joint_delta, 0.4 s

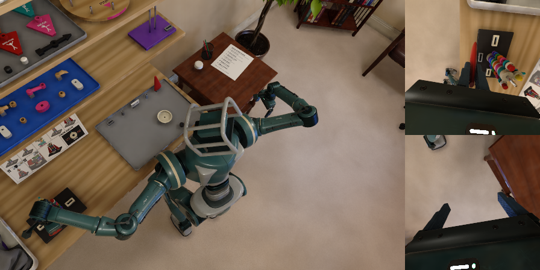R joints 43 137 -68 126 111 -62 90, 169 -518 74, 0 0 -100, 98 -17 0, 110. L joints 63 124 -57 72 -82 101 50, 99 734 204, -1 7 -100, 99 12 0, 13. Torso joints 221. Base. Camera -331 508 1553, 31 -36 -88, -54 -83 15

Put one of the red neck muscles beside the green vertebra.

R500500499500499501500500 L323332670234459520494488 B500500500
